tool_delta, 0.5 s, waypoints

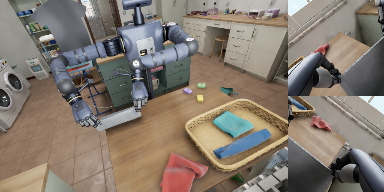R -305 460 443, 16 99 1, 53 -7 -85, 0, tips 16 47 124, 28 51 126, 6 44 123, -10 43 56, -22 42 51. L -107 461 520, -12 99 -9, -15 7 99, 0, tips 11 -38 126, 19 -50 125, 6 -50 126, -10 -43 56, -22 -42 51. Base. Camera 584, -9 59 80, 99 15 0

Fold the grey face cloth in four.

R501487501493500500500t502523488i492486494m498492495r500500500l500500500 L502513501507501500500t506467486i500515494m498514492r500500500l501501501
